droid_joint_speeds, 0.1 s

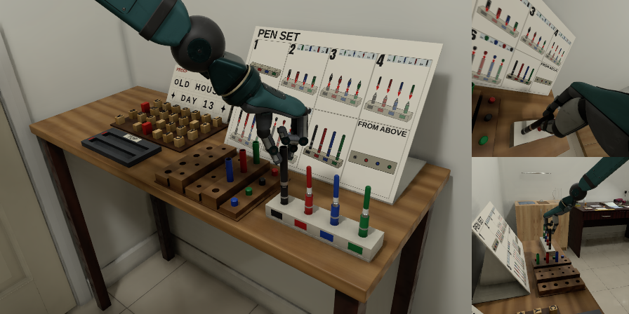R joints 20 34 99 6 0, 658 -201 929, 5 -2 -100, 94 -34 6, 1, tips 12 35 125, 19 56 126, 7 45 69. Torso joints 605. Camera 322 -692 1257, 39 78 -48, 88 -48 -7

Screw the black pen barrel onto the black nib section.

[0.00, 0.00, 0.00, 0.00, 0.00, 1.00, 0.000, 0.000, 0.000, 0.000, 0.000, 0.000, 0.000, 0.000, 0.000, 0.000]
